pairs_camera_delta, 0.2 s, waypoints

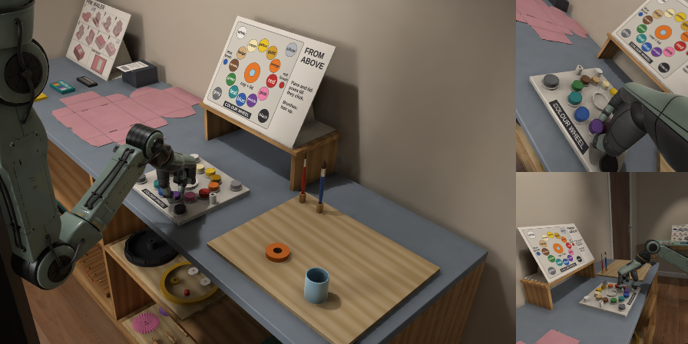R -226 57 1441, 0 84 54, 45 -48 75, 18, tips 19 31 148, 20 81 150, 8 54 76, -13 52 68. Base. Camera 831, 2 -86 -51

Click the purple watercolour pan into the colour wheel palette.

position x=+0 y=-12 z=-19 rotation rx=-0.1 ry=+0.0 rz=+0.0 grip=+2 thumb thumb_x=+0 thumb_y=-2 thumb_z=+0 index index_x=+0 index_y=+2 index_z=+0 middle middle_x=+0 middle_y=+0 middle_z=+3 ring ring_x=+0 ring_y=-1 ring_z=+3 | base forward=+0 left=+0 turn_left=-0.1
